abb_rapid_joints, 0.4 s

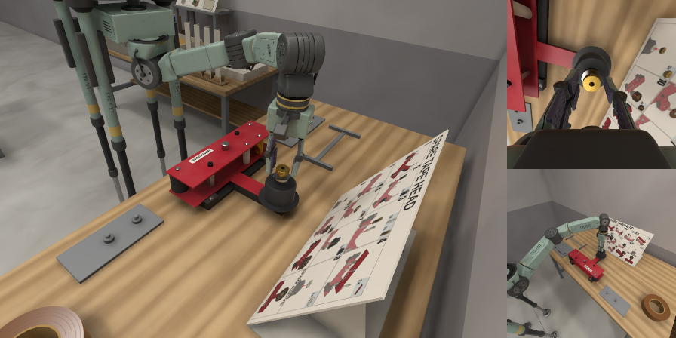R joints -28 109 87 57 75 103 32, 856 -23 133, 0 0 -100, 90 44 0, 42. Torso joints 571. Base. Camera 1178 -444 522, -56 56 -61, 68 73 5
MoveAbsJ [-28.3,109.1,86.7,57.4,75.1,103.0,32.2], vmax, fine, tool0;
g_MoveTo 42.2;
Set_torso [571.2];
Set_base [0.0,0.0,0.0];

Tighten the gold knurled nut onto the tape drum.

MoveAbsJ [-28.4,110.1,88.3,57.5,73.4,102.0,4.1], vmax, fine, tool0;
